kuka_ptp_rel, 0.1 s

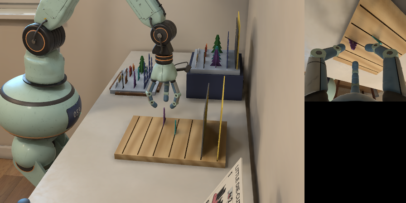R joints 9 24 112 -1 37 82, 435 -82 104, 0 -3 -100, -1 -100 3, 54, tips 0 -35 146, 30 17 146, -30 18 146. Torso joints 282. Base. Camera 629 -1349 712, -17 89 -43, 98 17 -3

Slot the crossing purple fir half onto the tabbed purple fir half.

PTP_REL {A1 0.00, A2 -0.07, A3 0.10, A4 -0.01, A5 -0.03, A6 0.01}
GRIP(53.7)
